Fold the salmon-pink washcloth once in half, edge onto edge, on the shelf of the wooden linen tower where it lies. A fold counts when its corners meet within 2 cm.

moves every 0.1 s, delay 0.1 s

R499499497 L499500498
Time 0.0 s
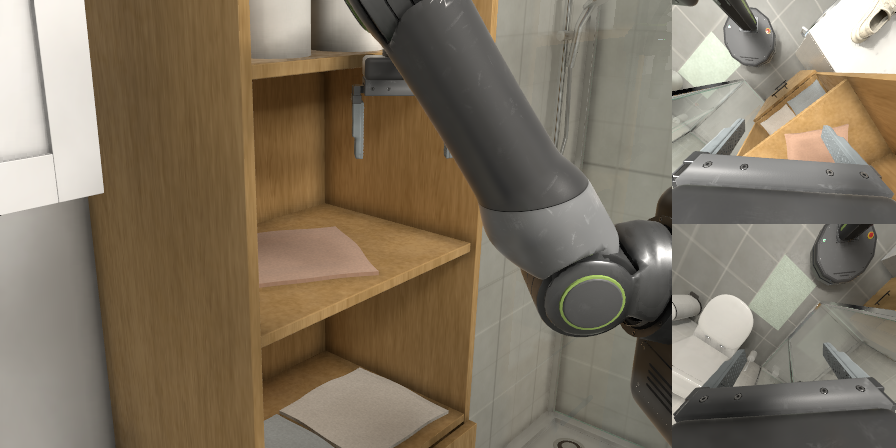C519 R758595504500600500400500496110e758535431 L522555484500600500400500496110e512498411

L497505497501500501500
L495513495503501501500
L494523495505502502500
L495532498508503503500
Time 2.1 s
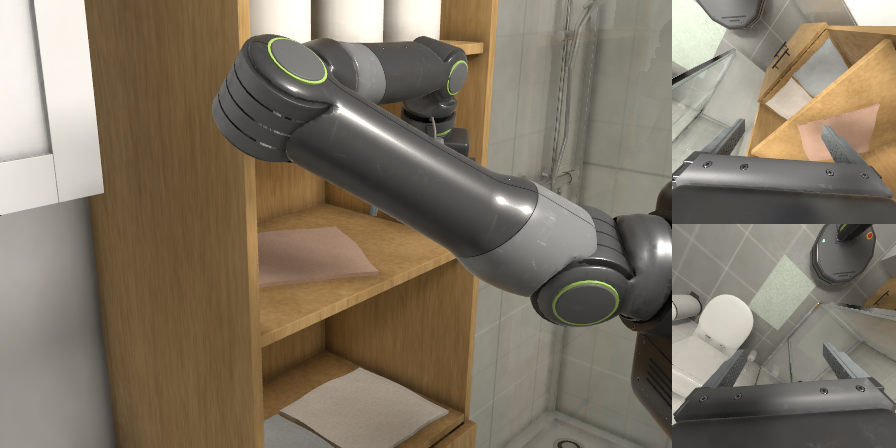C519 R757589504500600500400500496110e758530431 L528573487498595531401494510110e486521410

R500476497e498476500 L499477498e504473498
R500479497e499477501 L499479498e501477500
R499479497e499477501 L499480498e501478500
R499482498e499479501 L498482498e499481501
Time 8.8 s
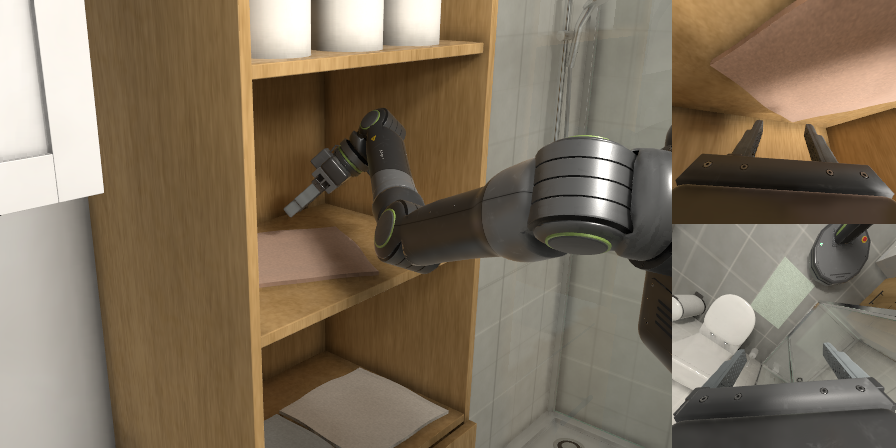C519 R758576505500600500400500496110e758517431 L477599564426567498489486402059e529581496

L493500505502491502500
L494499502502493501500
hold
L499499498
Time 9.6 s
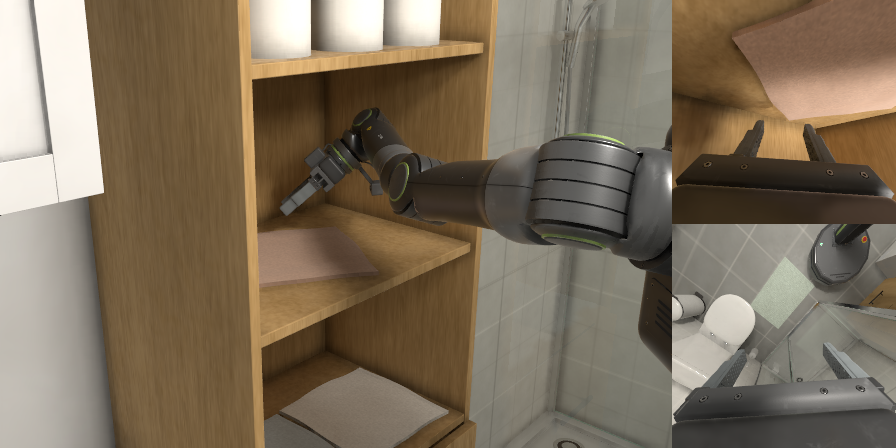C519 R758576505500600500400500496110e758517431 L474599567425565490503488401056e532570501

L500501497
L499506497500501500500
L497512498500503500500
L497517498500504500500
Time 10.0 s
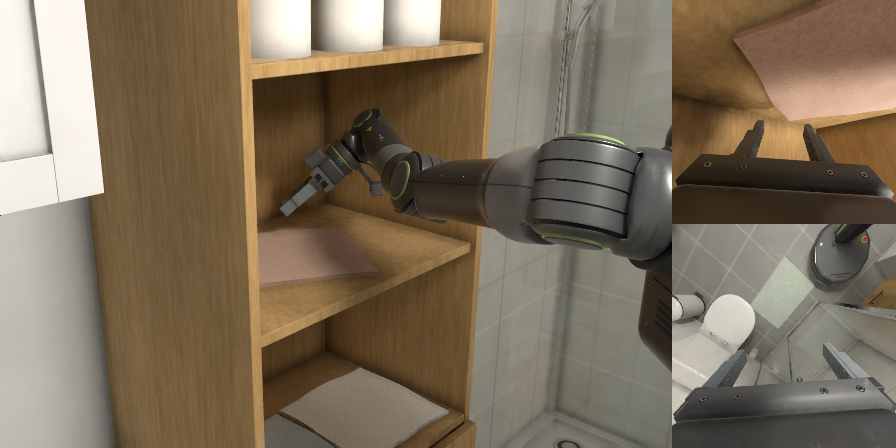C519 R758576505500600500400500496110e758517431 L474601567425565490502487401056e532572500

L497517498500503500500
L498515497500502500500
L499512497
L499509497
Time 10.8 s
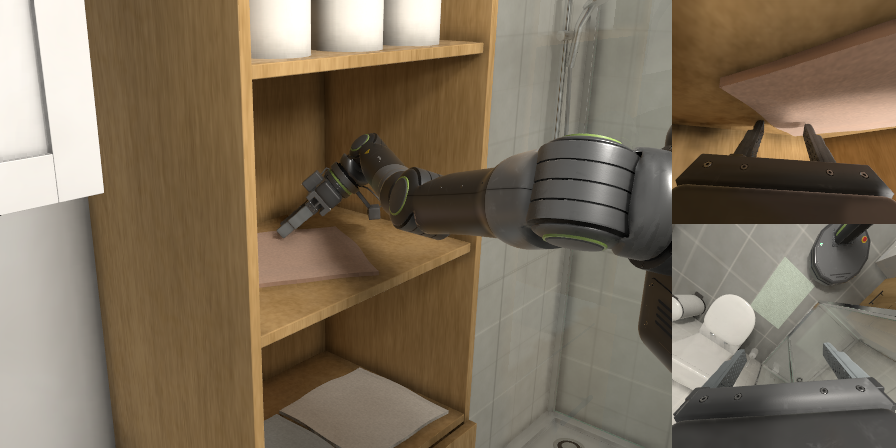C519 R758576505500600500400500496110e758517431 L473610568424565494498488401056e532576499

hold
L500502496
L500504496
hold
hold
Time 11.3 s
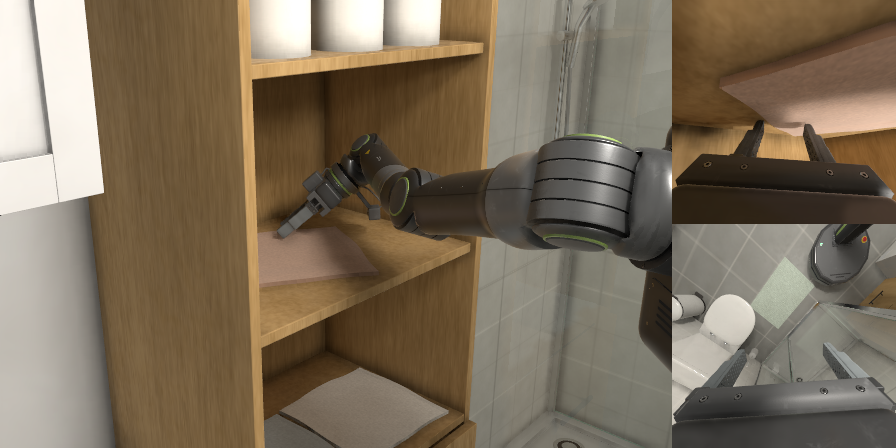C519 R758576505500600500400500496110e758517431 L473610568424564494498488401056e532576499

hold
L501502491
L503501486
L502498486
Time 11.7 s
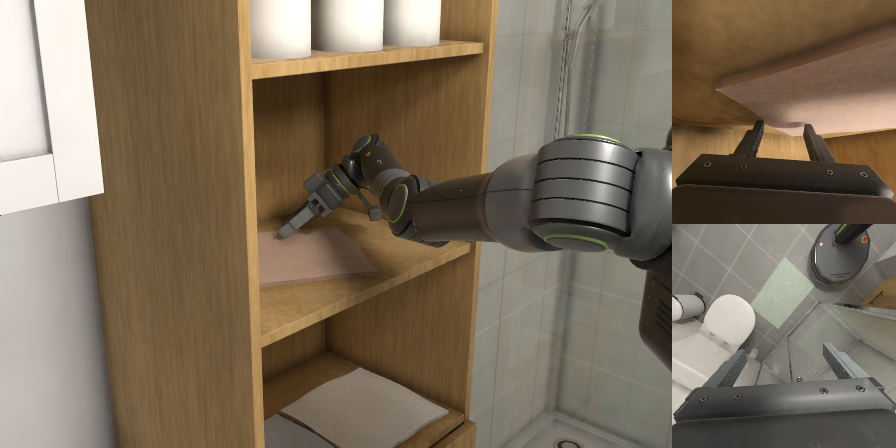C519 R758576505500600500400500496110e758517431 L474610566424564495497488401056e531582497

L502495487499500499500
L501491490501500499500
L501491492502500500500
L500493493503500500500
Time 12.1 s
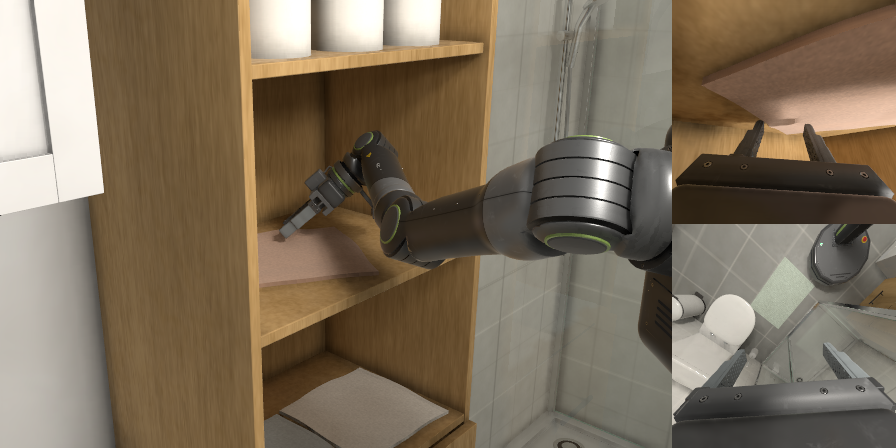C519 R758576505500600500400500496110e758517431 L475607562424565495497490401056e528587493

L500494494504500500500
L500495494504500500500
L500496494504500499500
L499497495
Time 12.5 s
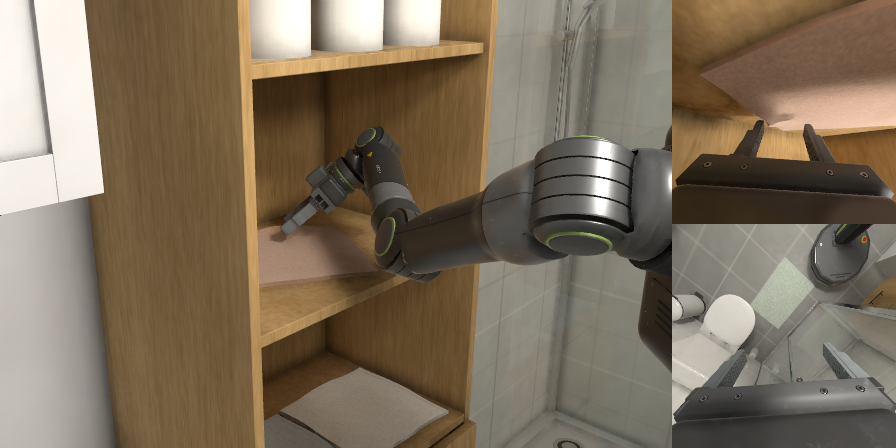C519 R758576505500600500400500496110e758517431 L476605560425566500497496400056e526590490

hold
hold
L500500499500500500472
hold
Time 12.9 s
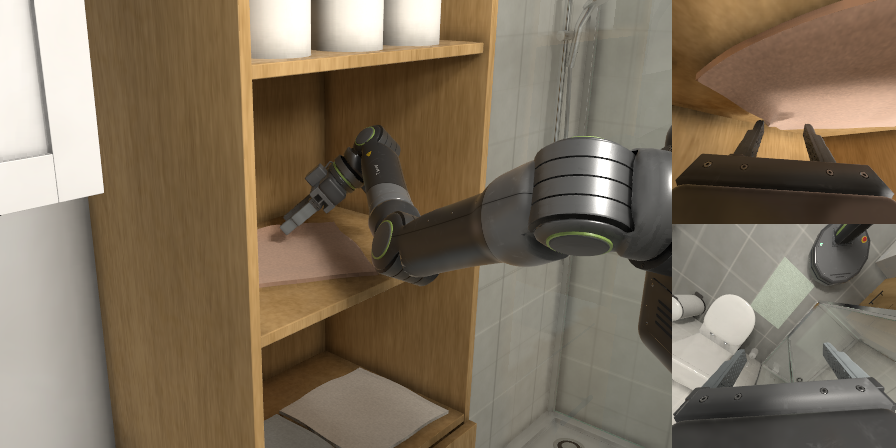C519 R758576505500600500400500496110e758517431 L476605560425566500497496400056e526590490

hold
hold
hold
hold
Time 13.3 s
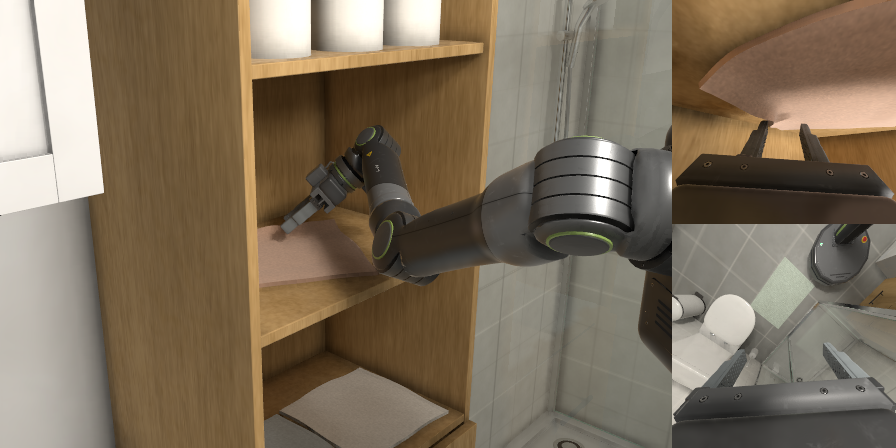C519 R758576505500600500400500496110e758517431 L476605560425566500497496400030e526590490

hold
hold
L499500499501500500500
L500504500502500500500
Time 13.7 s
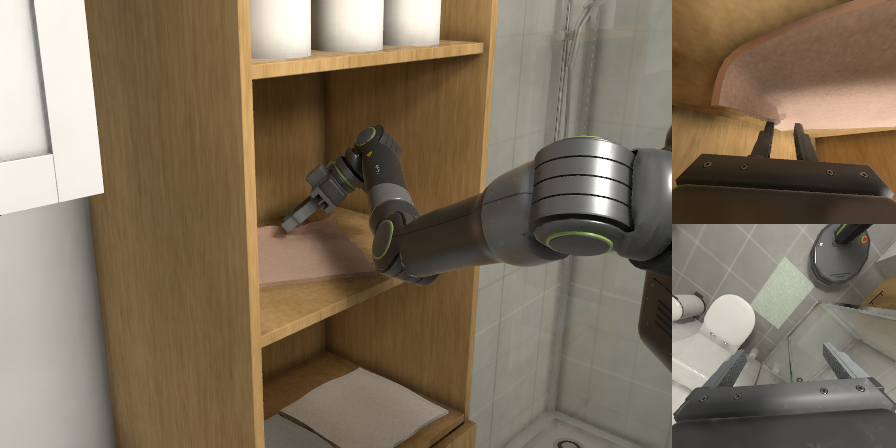C519 R758576505500600500400500496110e758517431 L476605560425566500497497400028e526590490

L502507501503499500500
L501505501503500500500
L500501499
hold
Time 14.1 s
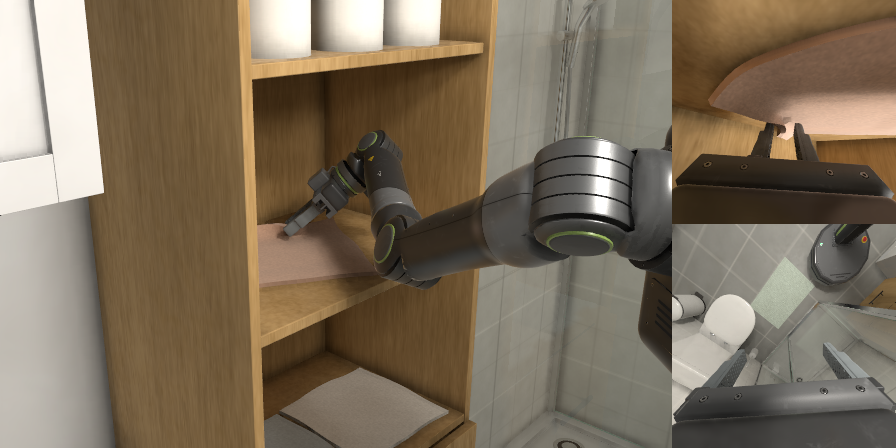C519 R758576505500600500400500496110e758517431 L477607561425566502497500400028e526592490

L499500498500499500472
hold
hold
L499499498
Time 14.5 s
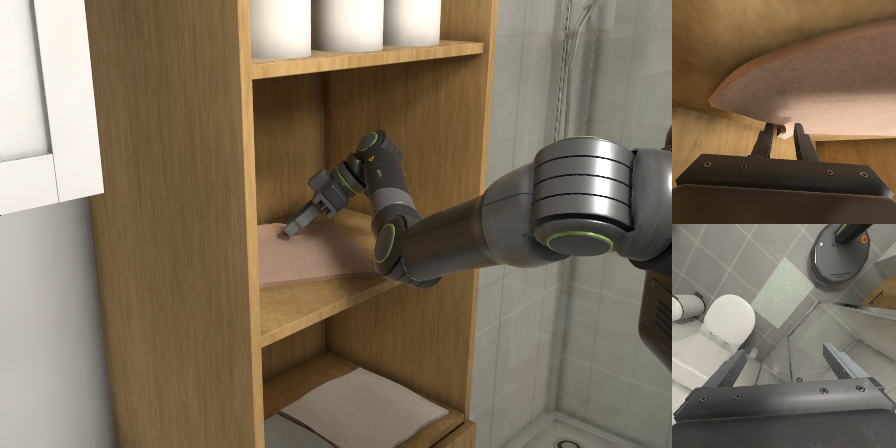C519 R758576505500600500400500496110e758517431 L477607561424565502498500400028e527592490

hold
hold
hold
hold
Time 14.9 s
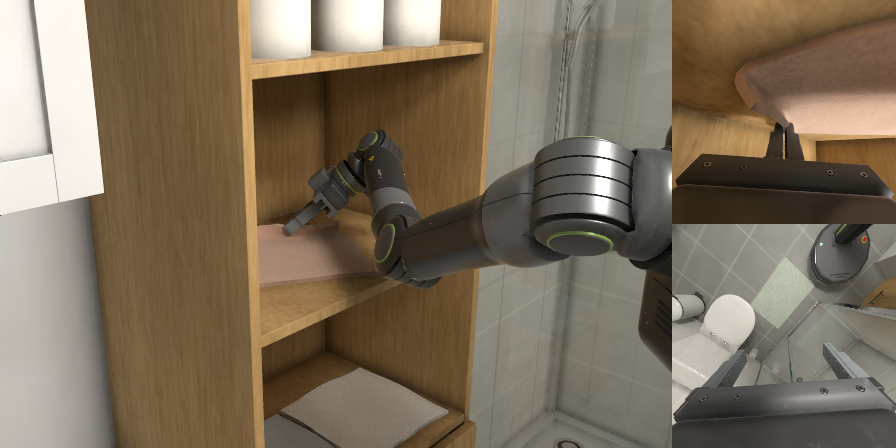C519 R758576505500600500400500496110e758517431 L477607561424565502498500400003e527592490

hold
hold
L499495497503498500500
L499489495506496500500
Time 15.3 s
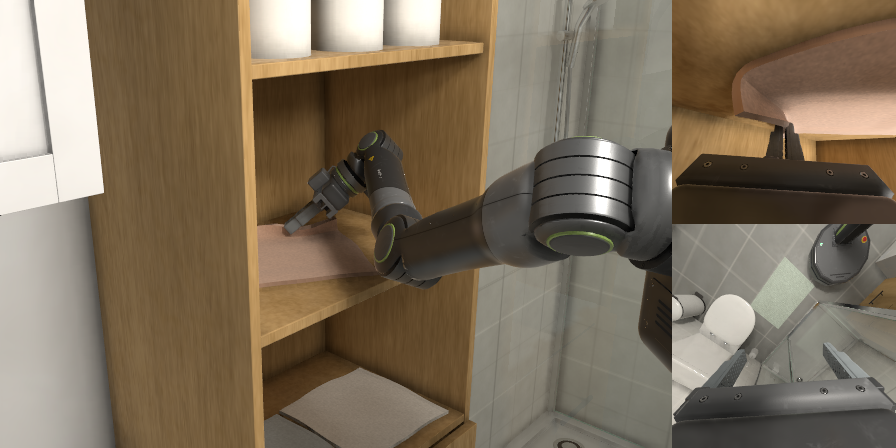C519 R758576505500600500400500496110e758517431 L477606561424565502499502400003e526592490

L499484493508494500500
L500481491510492500500
L500480488513492501500
L499480484514492502500
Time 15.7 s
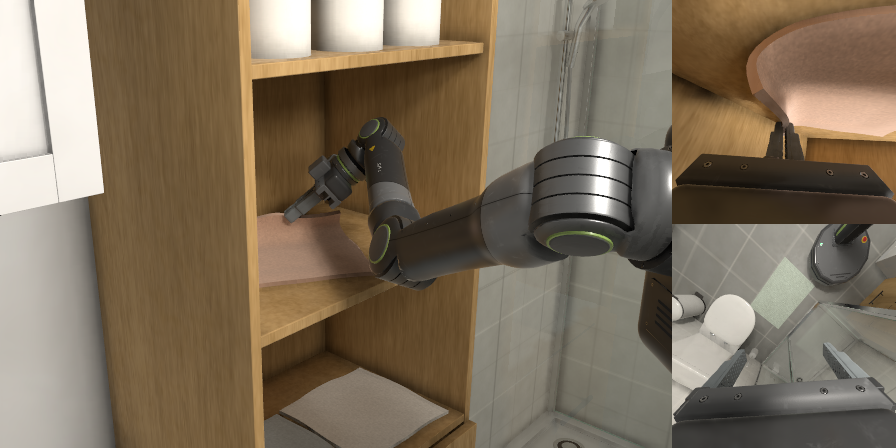C519 R758576505500600500400500496110e758517431 L477598557423564505510520403003e524592488

L498482481515493502500
L498485478515495502500
L499488474515496502500
L500490472515496502500
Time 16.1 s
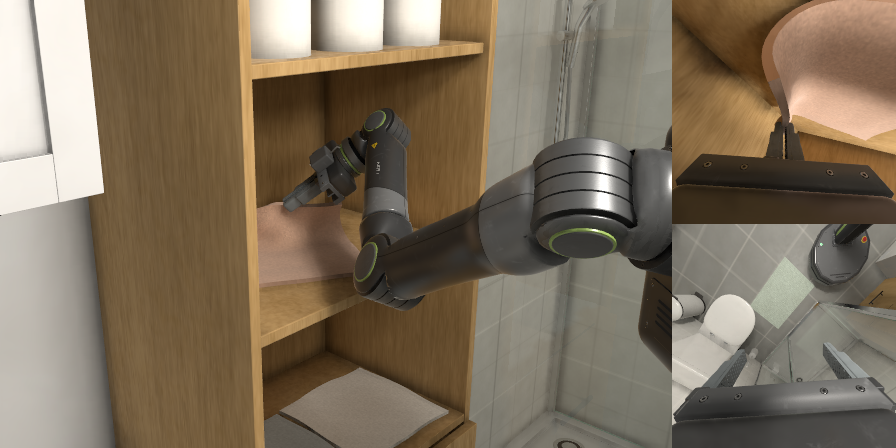C519 R758576505500600500400500496110e758517431 L477591547421559514516542411003e517598480

L500493469516496503500
L502496467516496503500
L505501466515496503500
L507506467514495504500
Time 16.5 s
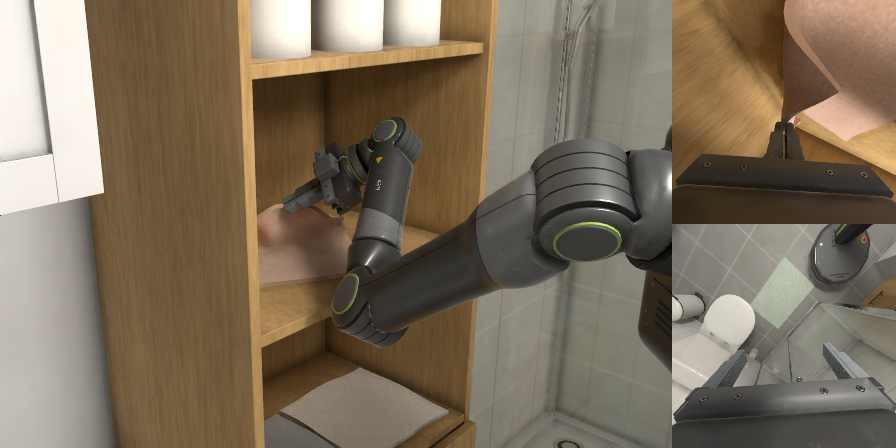C519 R757576504500600500400500496110e758517431 L479590535418552522518561423003e511606466

L508510470513494504500
L510511474512493503500
L509510480509494502500
L506508485507496502500
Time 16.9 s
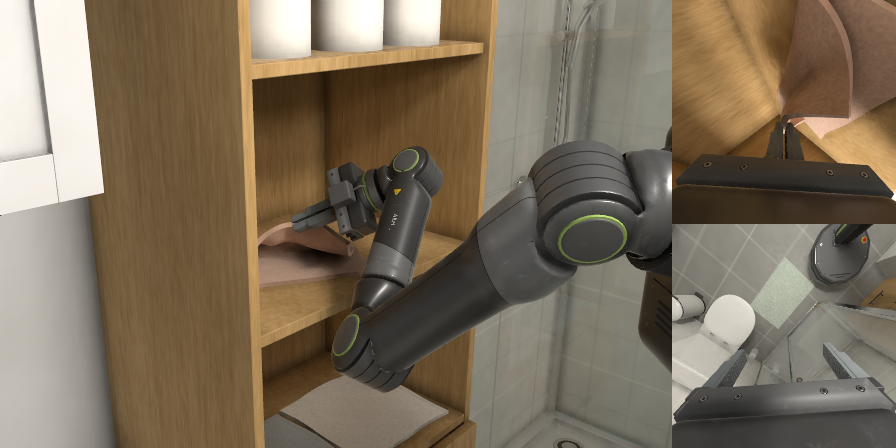C519 R758576504500600500400500496110e758517431 L484595523413544523521575437003e513615456

L503504491
L500501496501499501500
hold
hold
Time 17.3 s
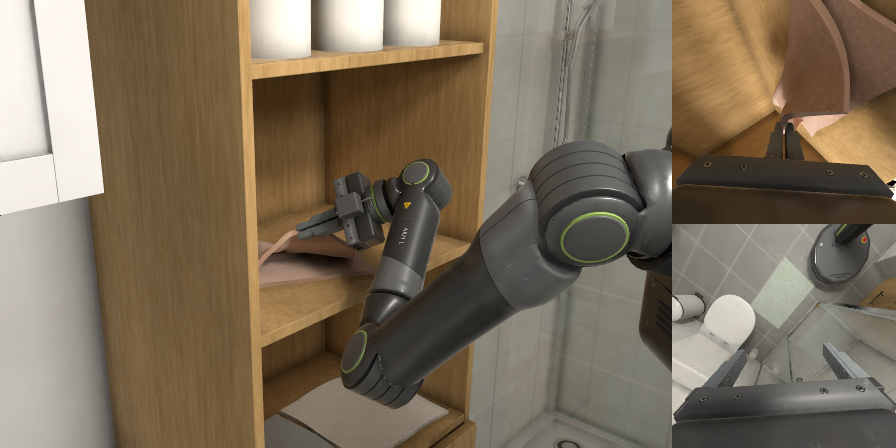C519 R758576504500600500400500496110e758517431 L484596521412542522521576439003e515618454

hold
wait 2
L502502495501499500500
L505505492
L507507489500499500500
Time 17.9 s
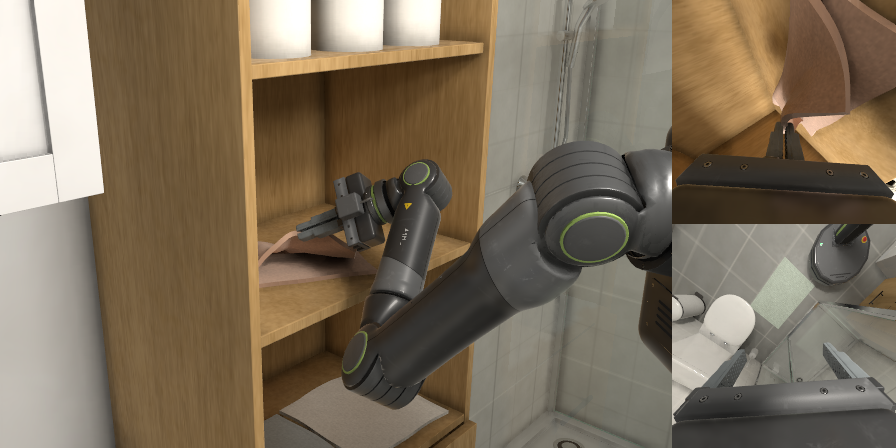C519 R758576504500600500400500496110e758517431 L485596520412542522521577439003e516619453

L509508488500498500500
L510510487500498499500
L510511488500498499500
L508511490499499499500
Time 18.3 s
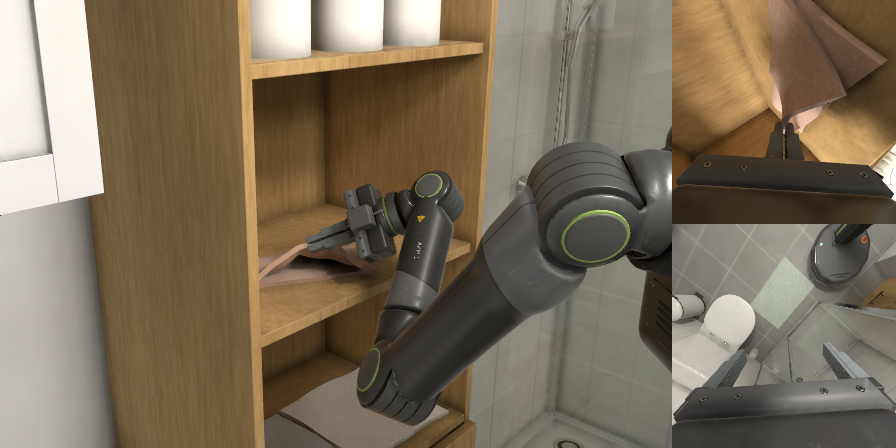C519 R758576504500600500400500496110e758517431 L490600516412542520523576440003e522624450

L507510492498499499500
L505508494
L503507495499500500500
hold
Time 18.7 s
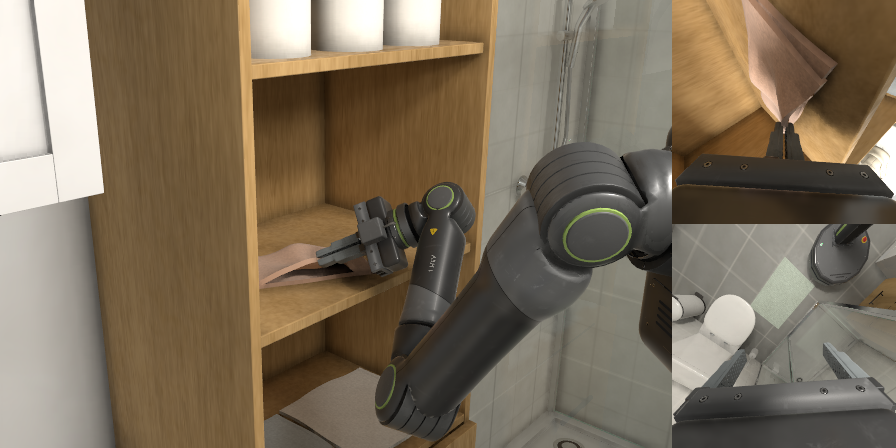C519 R758576504500600500400500496110e758517431 L493605513412544518524575438003e527627448

hold
L499500499
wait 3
L499500499500500499517
hold
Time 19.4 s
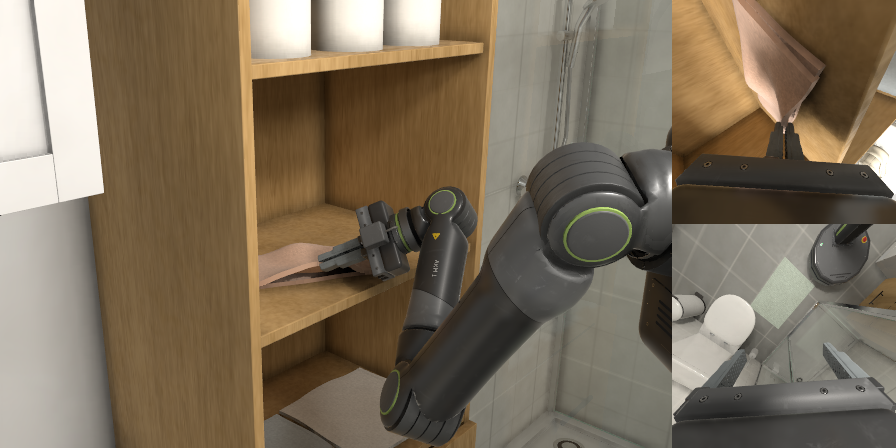C519 R758576504500600500400500496110e758517431 L493605513412544518524574438003e527627448

hold
L499499498
hold
hold
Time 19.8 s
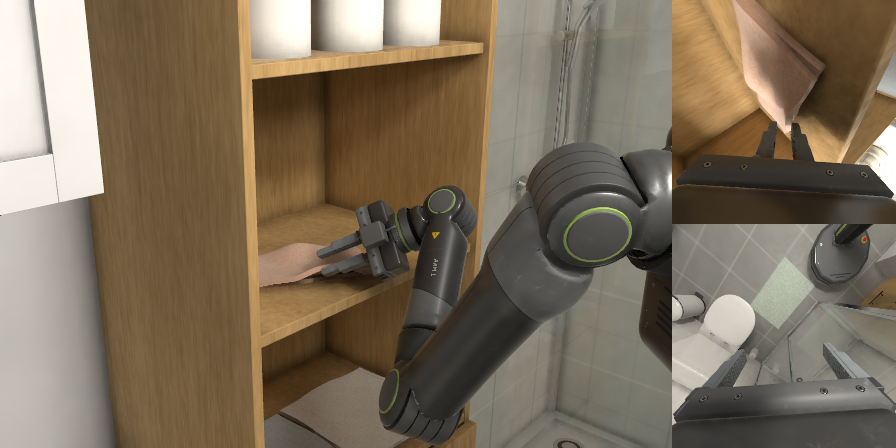C519 R758576504500600500400500496110e758517431 L494605513412544518525574437020e527627448

L501496494500501501503
L506489487499504503500
L515483482497507503520
L526478480496509503500
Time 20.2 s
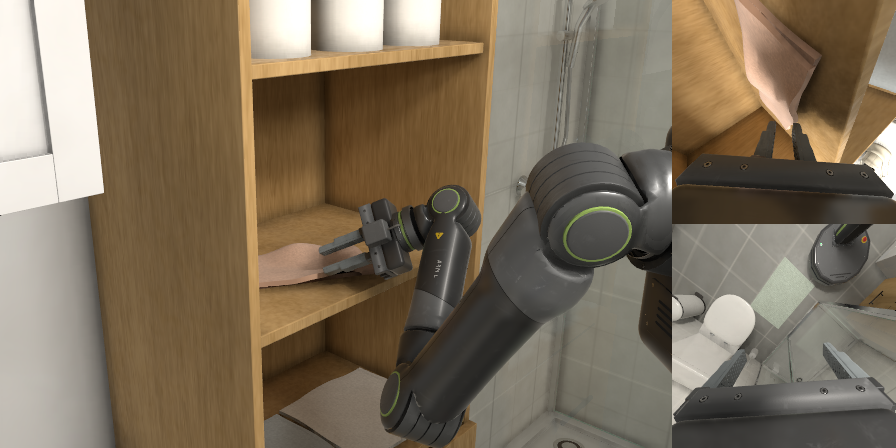C519 R758576505500600500400500496110e758517431 L496602509412542521520574436030e529629446

L531477482495509504523
L530479487494508504500
L526483490495506503513
L519486492496505502500
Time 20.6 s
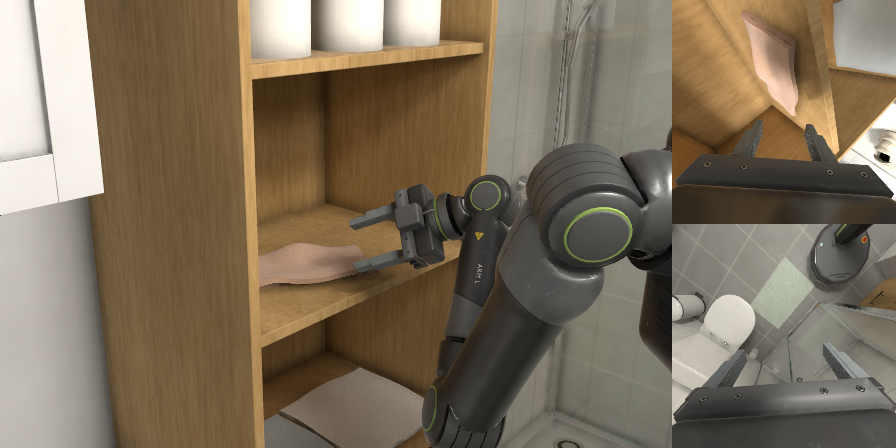C519 R758576504500600500400500496110e758516431 L510592503413540530507569428067e549633450

L511491494497503501500
hold
hold
L498500498
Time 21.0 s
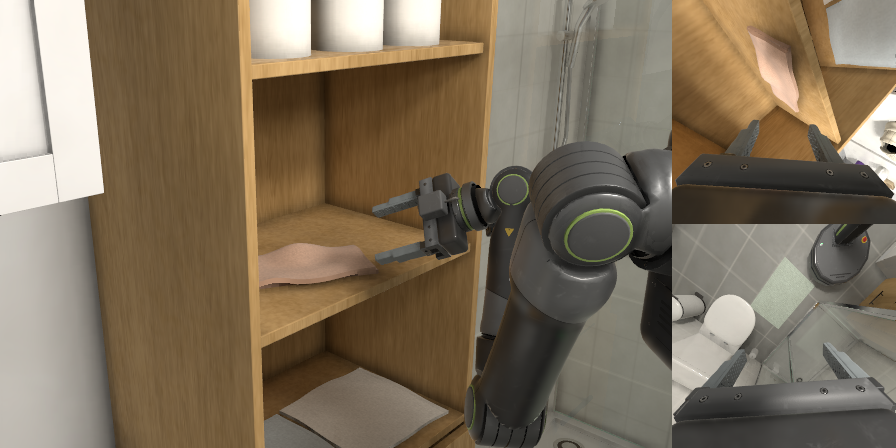C519 R758576504500600500400500496110e758516431 L514589501414539532503567426070e554633452

hold
hold
hold
hold
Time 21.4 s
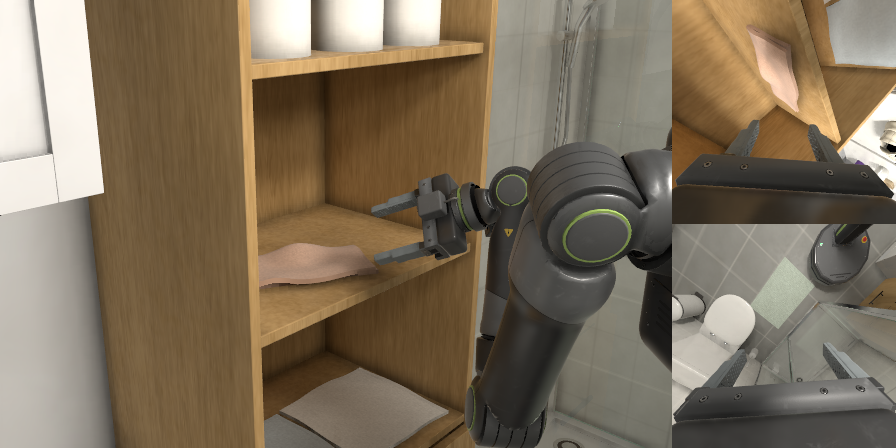C519 R758576504500600500400500496110e758517431 L514589501414539532503567426070e555633452

L498500499
hold
hold
hold
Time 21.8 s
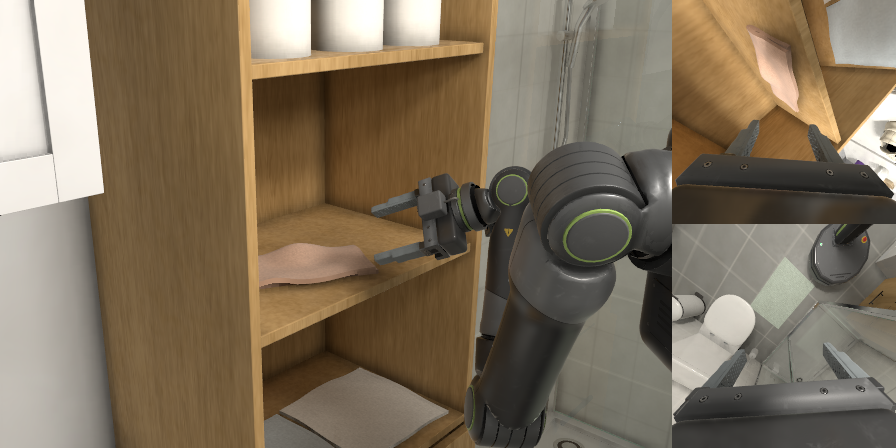C519 R758576504500600500400500496110e758517431 L514589501414539532503567426070e555633452

hold
hold
hold
hold
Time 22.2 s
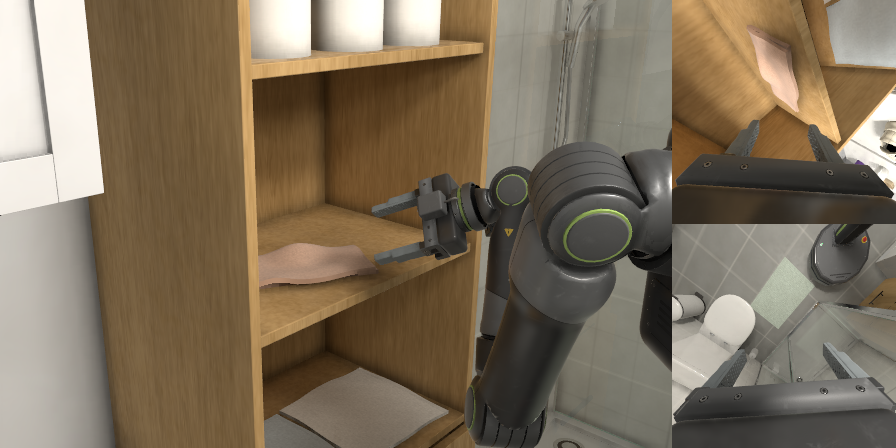C519 R758576504500600500400500496110e758517431 L514589501414539532503567426070e555633452

hold
hold
hold
hold
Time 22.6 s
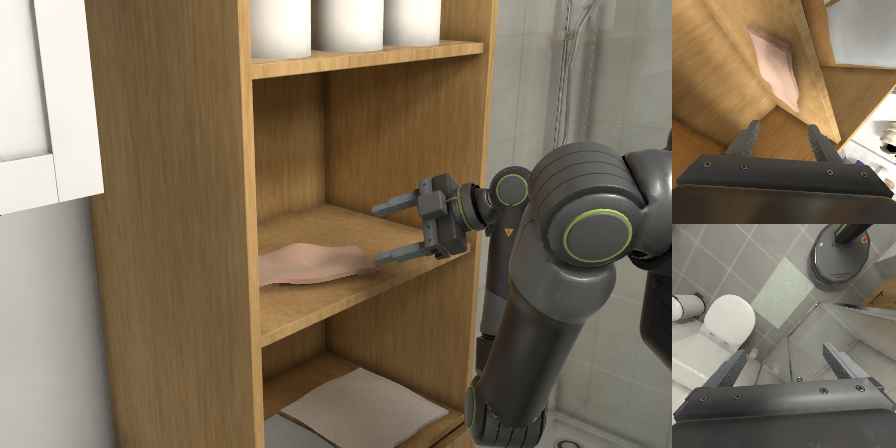C519 R758576504500600500400500496110e758517431 L514589501414539532503567426070e555633452

done
